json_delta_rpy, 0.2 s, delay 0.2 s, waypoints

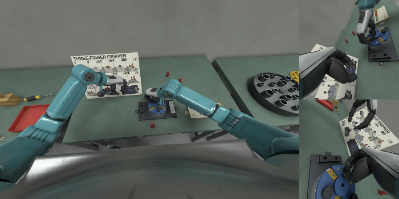R 426 -42 100, 0 -1 -100, 69 72 -1, 23, tips 15 28 123, 24 65 125, 6 65 125. L 466 139 171, 0 0 -100, -65 76 0, 30, tips 15 -24 124, 24 -70 125, 6 -69 125. Base. Camera 96 -5 650, 53 -4 -85, -8 -100 0

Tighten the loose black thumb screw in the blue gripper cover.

{"right": {"position": {"x": 1.5, "y": -1.3, "z": 0.2}, "rotation": {"roll": 0.6, "pitch": 0.3, "yaw": 27.5}, "grip": 0.26, "thumb": {"thumb_x": -0.3, "thumb_y": -0.3, "thumb_z": -0.2}, "index": {"index_x": 0.0, "index_y": 0.9, "index_z": 1.0}, "middle": {"middle_x": 0.0, "middle_y": 2.0, "middle_z": 1.0}}, "left": {"position": {"x": 0.2, "y": 0.2, "z": 0.1}, "thumb": {"thumb_x": -0.1, "thumb_y": 0.2, "thumb_z": 0.1}, "index": {"index_x": -0.2, "index_y": 0.4, "index_z": 0.6}, "middle": {"middle_x": 0.0, "middle_y": -0.6, "middle_z": 0.4}}, "base": {"forward": 0.1, "left": 0.7, "turn_left": 0.0}}
